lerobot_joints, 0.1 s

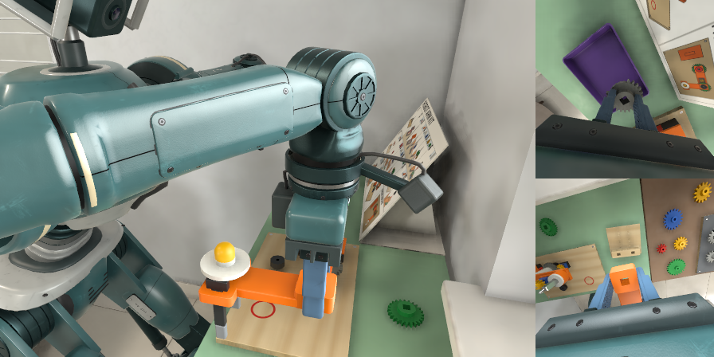R joints 119 46 -105 100 -69 93 -128, 451 -210 977, 0 0 -100, 0 -100 0, 39. L joints 100 76 -110 109 89 -79 77, 404 381 798, 0 0 -100, 70 -72 0, 31. Torso joints 280. Base. Camera 483 -530 1253, -23 88 -42, 97 25 0
{"right_j1.pos": 119.2, "right_j2.pos": 45.7, "right_j3.pos": -104.8, "right_j4.pos": 100.4, "right_j5.pos": -69.2, "right_j6.pos": 92.7, "right_j7.pos": -127.6, "right_grip.pos": 36, "left_j1.pos": 99.7, "left_j2.pos": 75.5, "left_j3.pos": -110.3, "left_j4.pos": 108.6, "left_j5.pos": 89.0, "left_j6.pos": -78.8, "left_j7.pos": 77.0, "left_grip.pos": 28, "t1.pos": 280.0, "forward.pos": 0.0, "left.pos": 0.0, "turn_left.pos": 0.0}

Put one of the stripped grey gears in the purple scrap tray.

{"right_j1.pos": 119.2, "right_j2.pos": 45.6, "right_j3.pos": -104.8, "right_j4.pos": 100.3, "right_j5.pos": -69.1, "right_j6.pos": 92.8, "right_j7.pos": -127.7, "right_grip.pos": 27, "left_j1.pos": 98.8, "left_j2.pos": 75.4, "left_j3.pos": -110.5, "left_j4.pos": 108.2, "left_j5.pos": 88.4, "left_j6.pos": -77.7, "left_j7.pos": 76.9, "left_grip.pos": 20, "t1.pos": 280.1, "forward.pos": -0.1, "left.pos": 0.0, "turn_left.pos": 0.0}
